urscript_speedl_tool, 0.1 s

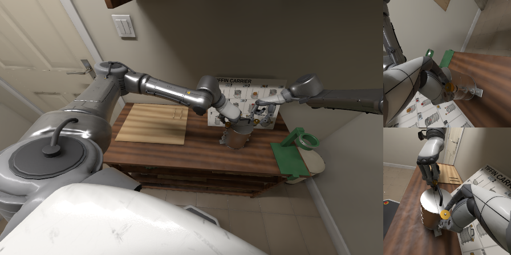R 331 483 435, -17 94 -30, -87 0 50, 14, tips 15 28 134, 17 71 136, 7 47 80, -11 43 71. L 181 482 411, 18 94 29, -87 1 50, 13, tips 15 -29 134, 16 -70 135, 7 -47 80, -11 -43 71. Base. Head 25 51. Camera 658, 0 78 63, 100 0 0

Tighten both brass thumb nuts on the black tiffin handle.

speedl(in_tool([0.005, -0.003, 0.010, -0.14, -0.01, 0.47]), a=5) # right
rq_move(255) # right
set_thumb([-0.001, 0.047, -0.009]) # right
set_index([0.010, -0.044, -0.018]) # right
set_middle([0.001, -0.004, -0.025]) # right
set_ring([0.000, 0.007, -0.026]) # right
speedl(in_tool([-0.004, -0.001, 0.001, 0.16, 0.01, 0.43]), a=5) # left
rq_move(255) # left
set_thumb([0.001, -0.014, -0.003]) # left
set_index([0.000, 0.000, 0.000]) # left
set_middle([0.000, 0.000, 0.000]) # left
set_ring([0.000, 0.000, 0.000]) # left
set_base([0.000, 0.000, 0.00])
set_head([0.00, 0.00])
